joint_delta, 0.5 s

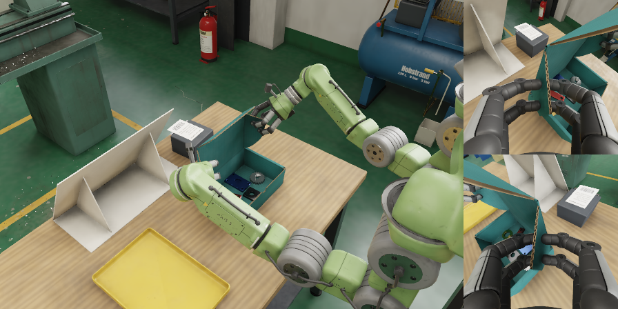R joints 15 5 70 37 81 -108 76, 663 -163 176, 45 63 -63, 72 -67 -17, 0, tips 19 -7 131, 18 8 129, -18 8 130, -18 -7 131. L joints 8 0 77 34 74 -99 77, 664 102 177, 46 -63 -63, -71 -69 17, 0, tips 19 9 131, 18 -6 129, -18 -7 128, -18 8 130. Torso joints 665. Base. Camera 67 713 1018, 46 -58 -67, -78 -62 0

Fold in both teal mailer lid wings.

R467304557626418733630500t500509493i500490494m500483491r500517488 L454311552617403741640500t500491494i500512493m501513495r500484489 B500500500
